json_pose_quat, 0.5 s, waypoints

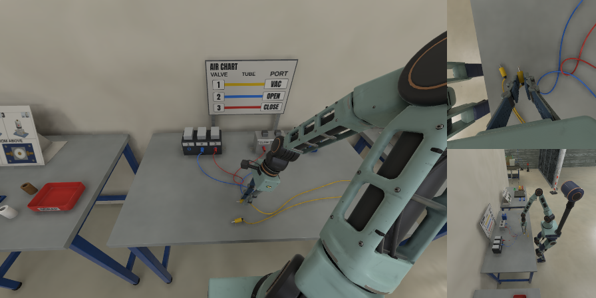R 372 30 69, -2 34 -94, 100 7 0, 14. Base. Head -2 43. Camera 3 132 686, 73 -3 -68, -3 -100 0
{"arm": {"position": [0.372, 0.030, 0.069], "rotation": [0.126, -0.672, -0.720, -0.120], "gripper": 0.014}, "base": [0.000, 0.000, 0.000], "head": [-0.034, 0.750]}

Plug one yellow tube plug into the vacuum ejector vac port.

{"arm": {"position": [0.448, -0.114, 0.100], "rotation": [0.088, -0.854, -0.489, -0.154], "gripper": 0.000}, "head": [-0.033, 0.752]}
